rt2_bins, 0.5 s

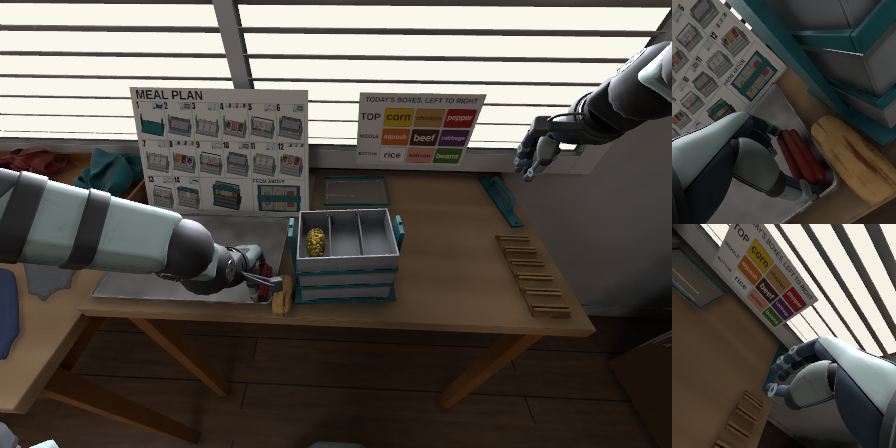R 541 -301 236, 1 -1 -100, 99 -10 1, 12, tips 12 27 104, 20 52 105, 5 52 105, -8 34 56. L 444 175 24, 0 -4 -100, -100 -8 0, 50, tips 13 2 105, 13 -84 105, 5 -37 62, -8 -34 55. Base. Head 3 46. Camera 134 3 513, 69 3 -72, 5 -100 0

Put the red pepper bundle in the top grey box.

0 128 128 128 128 128 128 218 128 128 128 128 128 128 128 128 128 128 128 128 128 128 136 128 128 128 146 128 123 128 128 132 128 128 128 125 128 128 125 128 128 128 128 128
